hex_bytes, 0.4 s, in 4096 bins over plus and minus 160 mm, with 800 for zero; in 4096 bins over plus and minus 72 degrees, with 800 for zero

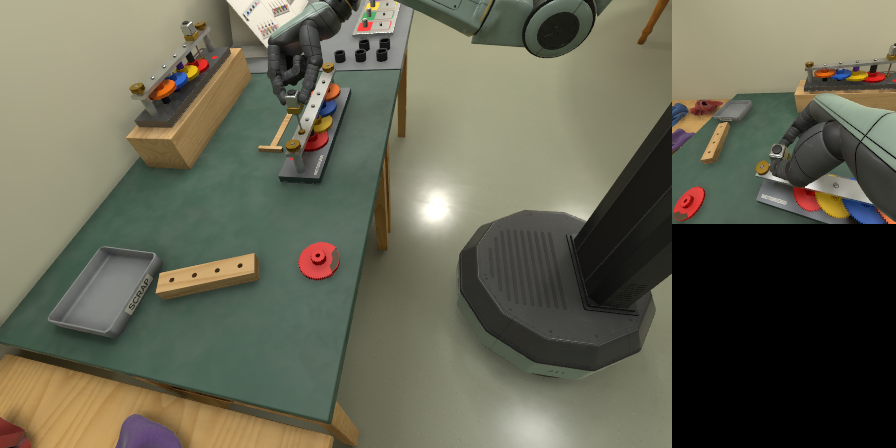R -132 335 579, -14 69 -71, -97 3 22, 9, tips 20 35 148, 21 73 150, 8 54 76, -13 51 67. Base. Camera 1310, -12 78 61, 99 15 0

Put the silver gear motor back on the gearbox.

7D27FC820800800800FFF800800800800800800800800800800800800800800800
